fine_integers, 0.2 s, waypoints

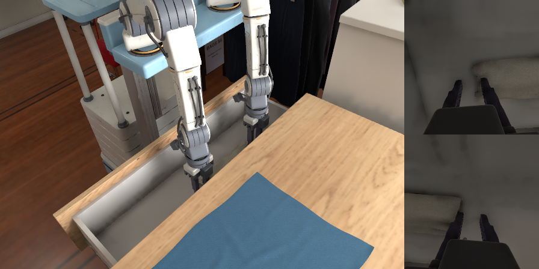R 623 -325 27, 1 0 -100, 0 -100 0, 29. L 623 -63 26, 0 0 -100, 0 -100 0, 32. Camera 1068 -703 842, -53 48 -70, 72 69 -7
62315,-32466,2708,31412,9,100,2861,62306,-6327,2590,31406,-21,47,3219

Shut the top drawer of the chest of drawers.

62383,-34257,6489,31403,11,104,2861,62227,-5083,6174,31420,-21,44,3719
